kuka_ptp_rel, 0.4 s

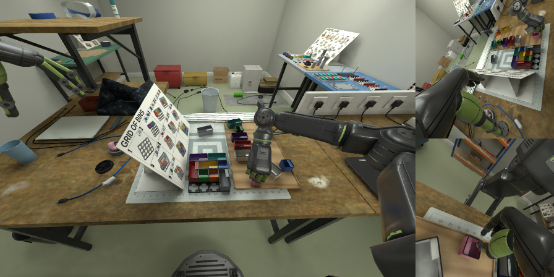R joints 88 44 -98 95 121 -97 -117, 374 -203 71, 0 0 -100, -97 22 0, 4, tips 15 33 124, 16 60 126, 6 44 74, -10 41 66, -21 39 60. L joints 96 67 -43 96 108 -105 -8, 396 337 387, 0 0 -100, -69 72 0, 96, tips 15 12 123, 21 -106 124, 4 -106 125, -13 -107 122, -28 -104 102. Torso joints 467. Base. Camera 105 -2 540, 72 -3 -69, -4 -100 0

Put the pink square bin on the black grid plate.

R: PTP_REL {A1 -2.18, A2 -0.25, A3 -0.42, A4 -0.49, A5 -1.79, A6 1.56, A7 -0.92}
R: GRIP(3.3)
